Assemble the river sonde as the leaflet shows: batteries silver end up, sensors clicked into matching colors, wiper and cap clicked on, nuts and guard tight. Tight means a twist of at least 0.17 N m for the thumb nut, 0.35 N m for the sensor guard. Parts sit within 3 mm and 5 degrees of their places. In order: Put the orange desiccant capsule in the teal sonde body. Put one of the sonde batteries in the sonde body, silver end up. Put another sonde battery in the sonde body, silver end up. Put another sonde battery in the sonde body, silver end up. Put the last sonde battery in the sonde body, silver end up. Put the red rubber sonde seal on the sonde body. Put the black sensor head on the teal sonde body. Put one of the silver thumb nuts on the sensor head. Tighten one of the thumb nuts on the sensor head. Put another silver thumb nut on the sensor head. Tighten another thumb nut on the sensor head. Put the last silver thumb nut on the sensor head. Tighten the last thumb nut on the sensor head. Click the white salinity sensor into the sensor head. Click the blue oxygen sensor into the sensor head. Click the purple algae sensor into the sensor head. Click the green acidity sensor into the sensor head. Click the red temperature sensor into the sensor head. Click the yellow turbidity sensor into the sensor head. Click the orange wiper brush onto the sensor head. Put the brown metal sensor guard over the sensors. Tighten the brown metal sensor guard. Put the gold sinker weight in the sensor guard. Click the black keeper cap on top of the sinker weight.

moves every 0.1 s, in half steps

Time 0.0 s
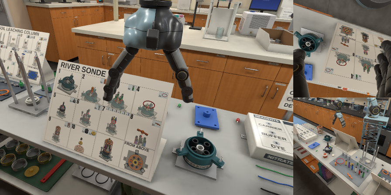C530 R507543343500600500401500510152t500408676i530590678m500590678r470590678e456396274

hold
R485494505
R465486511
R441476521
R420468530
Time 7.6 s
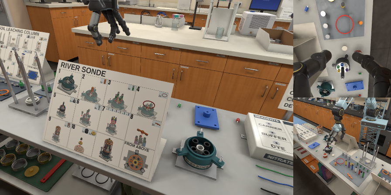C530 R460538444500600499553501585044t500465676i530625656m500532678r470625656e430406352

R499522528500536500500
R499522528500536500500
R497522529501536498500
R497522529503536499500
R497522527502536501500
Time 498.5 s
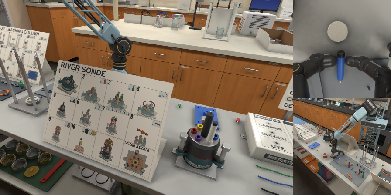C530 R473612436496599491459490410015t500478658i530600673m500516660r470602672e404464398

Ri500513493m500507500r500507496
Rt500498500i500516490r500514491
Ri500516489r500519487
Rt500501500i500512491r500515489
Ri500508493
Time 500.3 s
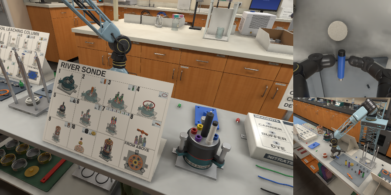C530 R473610436496600491458490410024t500475658i530625657m500523660r470624657e404463398

R501476498500500504500
R503474499507502514500
R505476498514502523500
R509478495517502531500
R508482497518502534500
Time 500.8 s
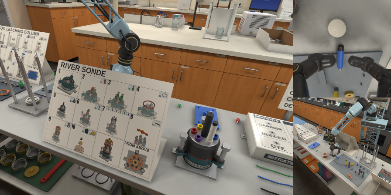C530 R473605436482598499459492409024t500475658i530625657m500523660r470624657e415455394

R507486499518502534500
R507486499519502532500
R506488496519502532500
R506488496518502534500e587506478
R508488497518502534500e585514477
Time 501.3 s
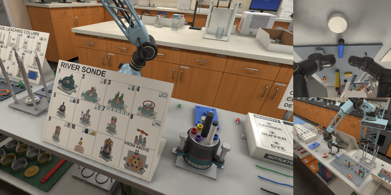C530 R474601436453587516459495409024t500475658i530625657m500523660r470624657e438453388

R507488499519502532500e584518476
R505492498517502527500e568518478
R503494497511502520500
R500498500506502511500
R500498500502500505500
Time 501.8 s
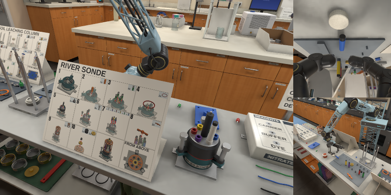C530 R475599436440576525458497409024t500475658i530625657m500523660r470624657e452456383

hold
hold
hold
Rt500492508m500508507
Rt500474518m500529518
Rt500450520m500546519
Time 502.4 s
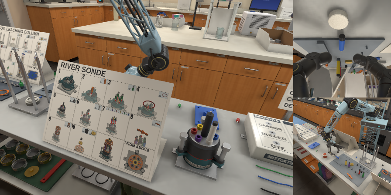C530 R475599435439576525459497409058t500460671i530625657m500542675r470624657e453457383

Rt500445510m500551509
Rt500458500m500534501
Rt500477496m500522497
Rt500489497
hold
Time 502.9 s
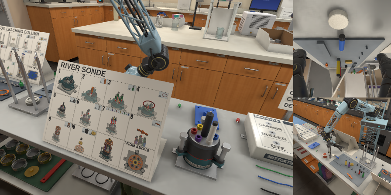C530 R475599435439576525459497409152t500409676i530625657m500589679r470624657e453457383

Rt500500499m500499500
Rt500505500m500495500
Rt500508500m500491500
R500502500t500510500m500490499
Rt500510499m500490499
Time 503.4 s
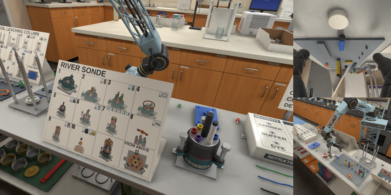C530 R475599435439576525459497409140t500416676i530625657m500580679r470624657e453457383

Rt500509500m500490500
Rt500507500m500490500
R500502500t500507500m500490500
Rt500507500m500489500
Rt500507500m500489500
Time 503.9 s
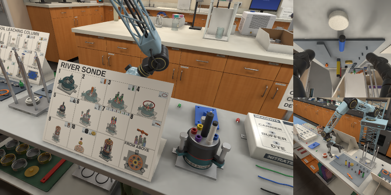C530 R475599436439576525459497409110t500429676i530625657m500562678r470624657e453457383

Rt500508500m500489500
Rt500508500m500489500
R500502500t500509500m500489500
Rt500509500m500489500
R500502500t500509500m500489500
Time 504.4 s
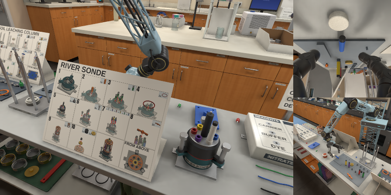C530 R475600436439576525459497409084t500439676i530625657m500547678r470624657e453457383

R500502500500498500500t500509500m500489500
R500504500t500509500m500488500
R500508500t500509500m500488500
R498512499t500510500m500488500
R500514500t500511500m500489500
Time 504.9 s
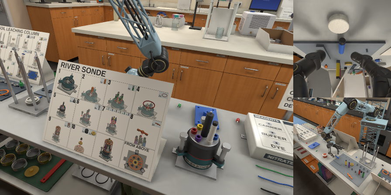C530 R475602436439575524460497409051t500454676i530625657m500528678r470624657e454459384

R500516500t500512500m500495500
R500516500t500512500m500496500
R500514500t500512499
R500514500t500512499
R500514500t500502499m500498499
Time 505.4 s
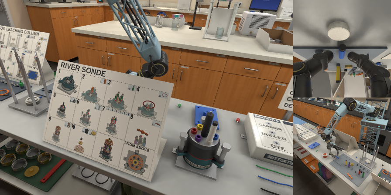C530 R475605436439575524460497409030t500469676i530625657m500522678r470624657e455462385

Rt500503499i500496503m500494498r500497503
R500502500t500502500i500501500m500501500r500501500
Rt500504501m500502501
Rt500504500
Rt500501500i500501500m500499500
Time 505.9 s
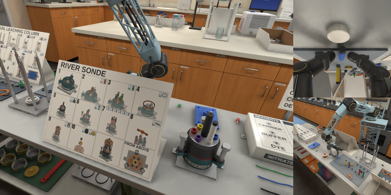C530 R475607436439576524460497409025t500473676i530625657m500522678r470623658e455463385

Rt500503499i500496503m500494498r500499501
Rt500502500i500499501m500501500r500502498
Ri500502498
Ri500503497m500503501
Ri500504496r500503497
R501502498i500504496
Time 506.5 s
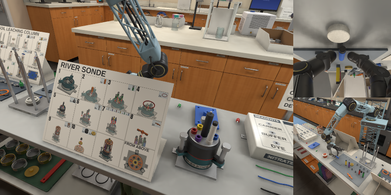C530 R475606436439576524460497409023t500475676i530621661m500522678r470622659e455463385

R499506497i500503497
R498508499i500503497
R498506499
R500504500i500503497
R500504500
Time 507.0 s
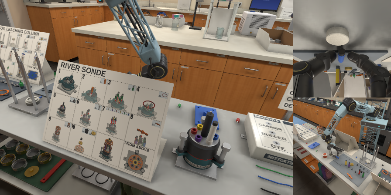C530 R475608435439576524460497409023t500475676i530619662m500522678r470622659e455464385

R500504500i500503497
R500504500i500503497
R500504500i500506494
R500504500
hold
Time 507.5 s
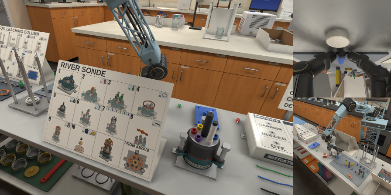C530 R475609435439576524460497409023t500475676i530618663m500522678r470622659e456465385

R500502500
hold
R500500500
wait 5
Rr500502498
Rt500503500m500496500
Rt500505500m500495500
Rm500495500
Rt500505500m500495500
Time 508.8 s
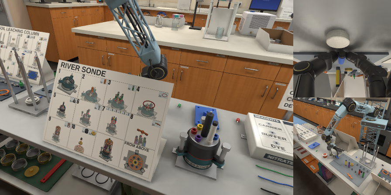C530 R475609436439576524460497409015t500479676i530619662m500518678r470621660e456465385

Rt500505500m500495500
Rt500501500m500497499
Rt500504498i500504497m500491496r500501499
Rt500508496i500499501m500486493r500497503
Rt500506497i500494504m500491496r500493506
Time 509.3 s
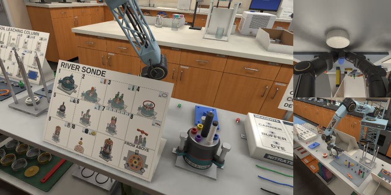C530 R475609436439576524460497409011t500481675i530619662m500515678r470619662e456465385

Rt500504498i500492506m500494497r500492506
Ri500493505r500493505
Rt500505498i500492505m500491497r500494504
Rt500507498i500492505m500489496r500493504
R498498499t500508497i500492505m500487495r500493504
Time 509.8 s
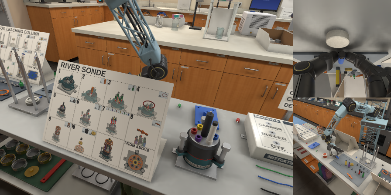C530 R475609435439576524460496409011t500481675i530612667m500515677r470607670e455465385

R500496500t500509497i500492505m500485494r500493504
R500490500t500510496i500492505m500484493r500493504
R500486500i500492505r500494503
R500484500i500492505r500495502
R500484500t500507498i500492504m500489496r500496502
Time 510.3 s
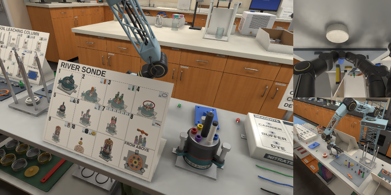C530 R475606435439576524460497409010t500481675i530601674m500515677r470598675e455463385

R500486500t500504499i500495502m500494498r500496502
R500490500r500498501
R500494500i500499500r500500499
hold
hold
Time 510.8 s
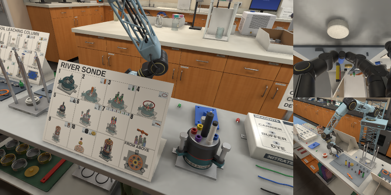C530 R475604435439576524460497409011t500481675i530597675m500516678r470596675e455461384

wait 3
Rt500504499i500502499r500502500
hold
Ri500503499m500494498r500503499
Ri500503499
Rr500502499
Rt500505498i500501499m500493497r500502499
Rt500507497i500499501m500489496r500499500
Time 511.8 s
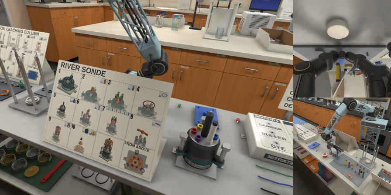C530 R475604435439576524460497409012t500481676i530601674m500516678r470600674e455461384

Ri500497501r500497501
Ri500496502m500488496r500496502
Rt500507498i500496502r500497502
hold
hold
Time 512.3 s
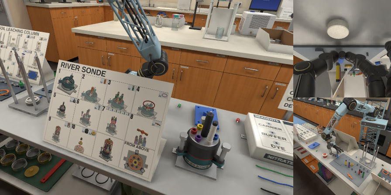C530 R475604435439576524460497409011t500481675i530596676m500515678r470596676e455461384

R503486499499500497500
R505470498497500492500
R510454498495498487500t500508497i500499500m500487495r500499500
R512448496494492482500m500489495
R517454496493484480500m500487495
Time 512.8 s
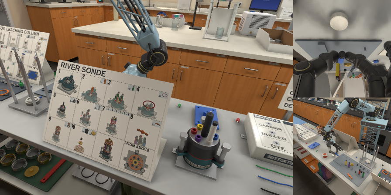C530 R477596435445581521461498408011t500481676i530595676m500515678r470595676e449453383

R519464497493476480500t500510496m500484494
R519476497493470480500t500512495m500482492
R519482497495468481500t500514494m500479490
R519484497497468481500t500515493m500477489
R517484496497468481500t500517493m500474488
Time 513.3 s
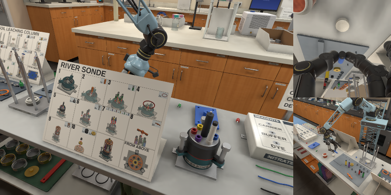C530 R482590433457590505485499401010t500482675i530595676m500515678r470595676e440449385

R519486497500468480500
R519486497500468480500e462492508
R520484493501468481500
R518486494501468481500
R520486493502468484500
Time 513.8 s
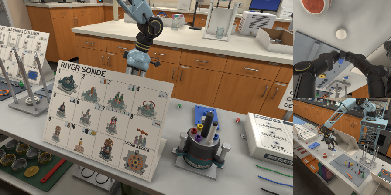C530 R488586432473596496514500401009t500482675i530595676m500515678r470595676e432446386

R520486493502468484500
R524486490504468484500
R524486490506466485500
R524488488505466487500
R526490489505466487500
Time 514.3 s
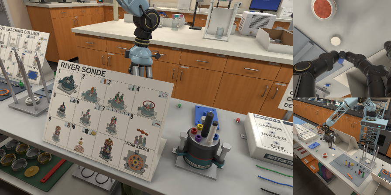C530 R494583430486599494541500409009t500482675i530595676m500515678r470595676e429441384

R527490487505466487500
R528490486506466490500
R530490486506466492500
R531492487505466493500
R532494485505466493500
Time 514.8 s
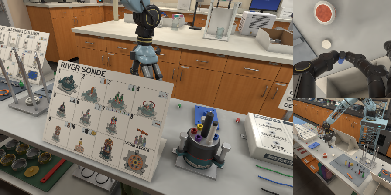C530 R502581426497600497569500428009t500482675i530595676m500515678r470595676e431435380

R533494483507464494500
R534492482507464494500
R534494482506466496500
R533494483506466496500
R535492484506464496500
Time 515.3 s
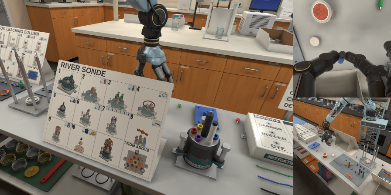C530 R511579422502600502589499454009t500482675i530595676m500515678r470595676e440430373

R536492482508464497500
R534494482507466499500
R536494480507466499500
R536492480507466499500
R537492479509466499500
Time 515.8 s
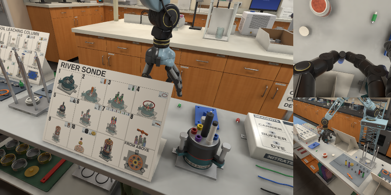C530 R520578418502600509598499482009t500482675i530595676m500515678r470595676e451427364

R535494478509466499500
R523496486504478500500
hold
hold
Rt500511496i500499501m500481492r500499501
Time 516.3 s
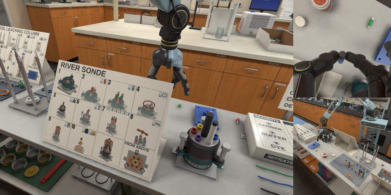C530 R525577415501599513600499501009t500482675i530595676m500515678r470595676e458425359

Rt500506498m500489496r500498501
Rr500499500
R509498495502492501500
R524494484506478500500m500488495
R539492475508468501500t500508497i500500499m500487495r500501500
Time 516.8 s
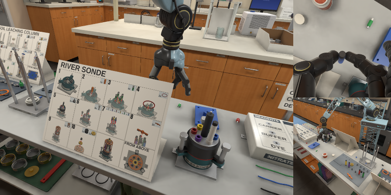C530 R527576414500599515600499508010t500481675i530594677m500515678r470594676e462425356

R542492472508466501500t500510496i500501499m500484493
R539492473508464501500t500512496m500481492
R540490471509464504500t500513494m500479490
R546490467509466504500t500515494m500476489
R547492465509466504500t500516493m500474487
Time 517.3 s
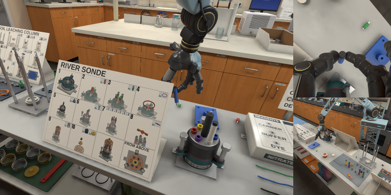C530 R538574406492597521592499539010t500482675i530594676m500515678r470594676e476426343

R547492465509466504500
R548490464508466506500
R548490464508464506500
R547492465508464508500
R549490466508466508500
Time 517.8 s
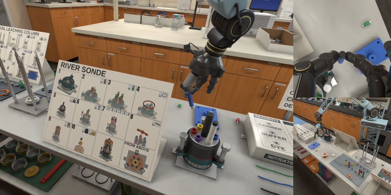C530 R550572397481595524575499567009t500482675i530595676m500515678r470594676e490431331

R548492464506466507500
R548490462508466508500
R544490462507466509500
R546490458507466509500
R542492457506466511500
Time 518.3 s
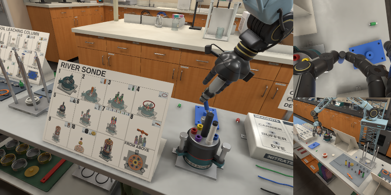C530 R562569387467592521550498586009t500482675i530595676m500515678r470594677e502442323

R539490453506466511500
R535488452505468513500
R532486448505468515500
R529488445504468517500
R524488443505470519500
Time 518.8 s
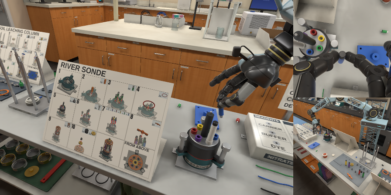C530 R571566374451586513522498597009t500482675i530595676m500515678r470594677e511457317

R518488440504470521500
R510488439502472522500
R500490444500476522500
R486494451499482519500
R474496459499488517500
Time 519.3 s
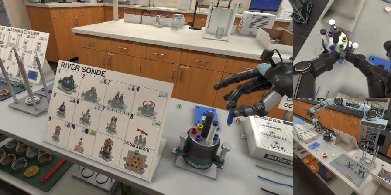C530 R572563359435576503500497600009t500482675i530595676m500515678r470594677e517471314

R466500468498492514500
R465504475498494510500
R468508482499496508500
R476512490
R482512497t500514494i500499500m500477489
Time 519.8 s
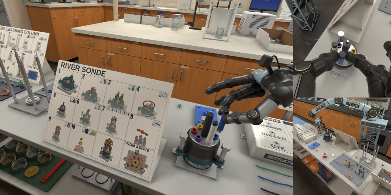C530 R564564353428570499496497600009t500482675i530595676m500515678r470594677e517468311

R487508499t500508497i500499501m500485494r500499500
R492504499t500506498m500489496
hold
Rr500501500
hold
hold
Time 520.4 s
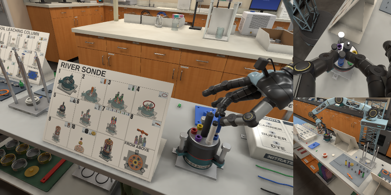C530 R562565352428570499496497600010t500481675i530594677m500515678r470594676e517466311

R500502500
R501504503
R501506503
R499506502
R500506500
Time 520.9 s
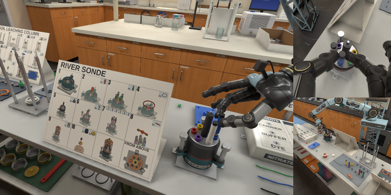C530 R562567353428570499496497600010t500481675i530594677m500515678r470594677e517467311

R500506500
R500508500
R500508500
R498506499
hold
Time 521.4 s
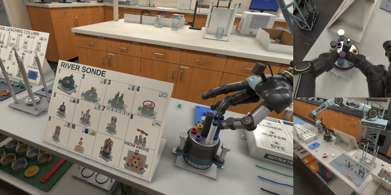C530 R562569353428570499496497600010t500481675i530594677m500515678r470594677e518469311

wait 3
R500500500t500510496i500501499m500484493
R500502500t500511496m500483493
R500504500m500482492
hold
R499502502
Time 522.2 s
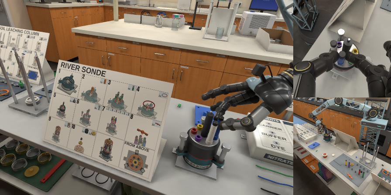C530 R563569353428570499496497600010t500482675i530594676m500515678r470594677e518469311

R499504502
R500504500
R501504498
Rt500514494m500478490
R500506500t500517493m500475488
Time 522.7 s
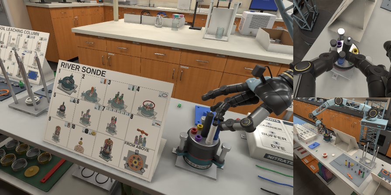C530 R563570353428570499496497600010t500482675i530595676m500515678r470594677e518470312

Rt500519492m500471486
Rt500521490m500468483
Rt500524489m500464480
Rt500525488m500463479
R499504502
R499502502
R499498502
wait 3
R499498502
hold
hold
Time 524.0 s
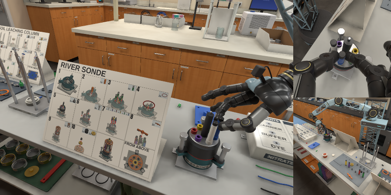C530 R563570353428570499496497600009t500482675i530595676m500514677r470594677e518470311

R499494502
hold
R500492500
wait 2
Rt500520491i500498501m500470484r500499500
Rt500514494i500495502m500477490r500496501
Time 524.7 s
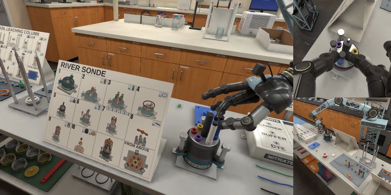C530 R563569353428570499496497600009t500482675i530594676m500514677r470594677e518469311

Rt500511496i500497501m500483493r500497501
Ri500499500r500499500
Ri500502499r500502499
hold
R498498499
R498494499
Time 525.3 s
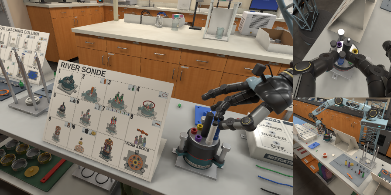C530 R563569353428570499496497600010t500482675i530593677m500515678r470593677e518469311

R500492500
R500492500
R500494500
R500494500
hold
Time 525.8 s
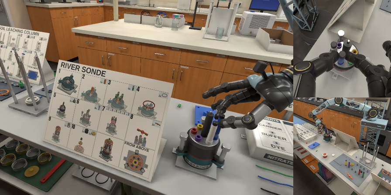C530 R563567353428570499496497600010t500482675i530593677m500515678r470593677e517468311

hold
R498498499
hold
hold
R500504500
R500508500
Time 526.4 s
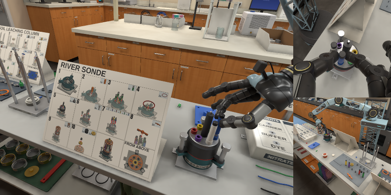C530 R563567353428570499496497600010t500482675i530593677m500515678r470593677e517468311

R500508500
R500508500
R498506499
R498506499
R500504500
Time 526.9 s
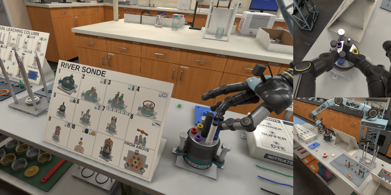C530 R562569353428570499496497600010t500482675i530593677m500515678r470593677e518469311

R500504500
R500504500
R498504499
R498506499t500514494i500502500m500478490r500502500
R499506502t500516493m500474488
